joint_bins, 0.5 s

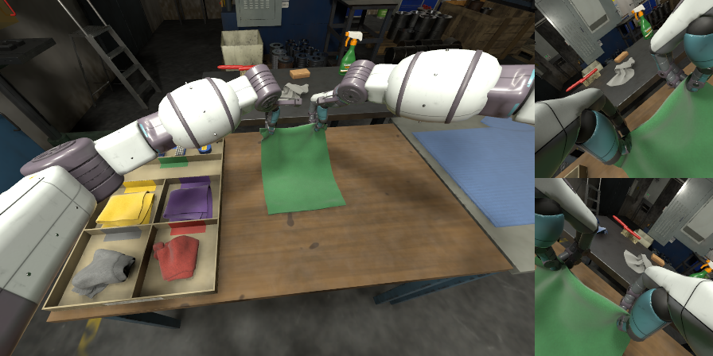R joints 117 53 -105 97 60 -47 49, 831 -260 939, 3 0 -100, 98 17 3, 1, tips 22 49 152, 30 71 154, 6 70 153. L joints 95 20 -74 89 38 -76 57, 833 -86 938, 3 0 -100, -98 18 -3, 4, tips 23 -48 151, 29 -73 154, 6 -72 153. Torso joints 456. Base. Head -6 50. Camera 204 -8 1409, 63 -6 -77, -10 -100 0

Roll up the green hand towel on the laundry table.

149 136 136 139 142 112 119 0 128 128 128 128 128 128 128 128 128 147 126 136 138 136 110 129 0 128 128 128 128 128 128 128 128 128 128 128 128 128 128 128
